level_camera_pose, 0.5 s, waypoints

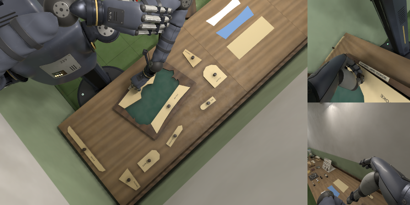R -6 482 343, 55 64 53, 82 -30 -48, 96, tips 15 -12 123, 21 106 124, 4 106 125, -13 107 122, -28 104 102. L -80 1127 309, 1 100 -7, 92 2 40, 9, tips 16 -34 124, 19 -57 125, 4 -58 126, -12 -52 122, -27 -54 109. Camera 1181, 1 99 17, 100 -1 0
R498620336555564553582470452096t500500500i500500500m500500500r500500500l500500500 L480782327501600493592502540009t500500500i500500500m500500500r500500500l500500500

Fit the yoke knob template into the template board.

L480782328501600492592503540000t502470487i500517493m501513493r500499500l499499500
